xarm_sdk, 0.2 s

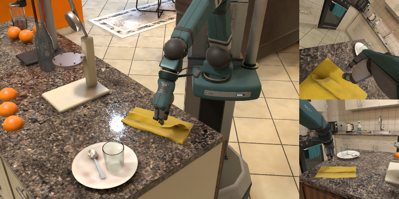R 556 -227 63, -10 0 -100, 92 -39 -9, 3, tips 15 33 124, 16 60 125, 7 43 74. Camera 1475 -203 758, -83 -7 -56, -8 100 0
arm.set_servo_cartesian([555.9, -227.5, 63.0, -174.8, 2.0, 67.2])
arm.set_gripper_position(27)
arm.move_thumb(15.1, 33.4, 124.4)
arm.move_index(15.9, 59.6, 125.1)
arm.move_middle(6.7, 43.3, 73.8)

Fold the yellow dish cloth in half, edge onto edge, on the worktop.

arm.set_servo_cartesian([559.6, -218.7, 49.9, -174.9, 0.2, 65.2])
arm.set_gripper_position(28)
arm.move_thumb(15.2, 33.2, 124.4)
arm.move_index(15.8, 59.8, 125.1)
arm.move_middle(6.6, 43.4, 73.0)
